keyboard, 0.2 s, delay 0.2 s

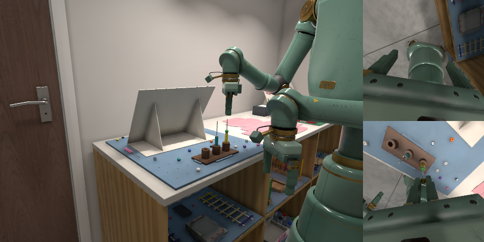R 191 159 849, 0 100 0, 9 0 100, 13. L 272 294 546, 0 100 0, -10 0 100, 110. Base. Camera 1142, 0 23 97, 100 0 0

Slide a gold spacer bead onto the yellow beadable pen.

R> a1 f3 x3
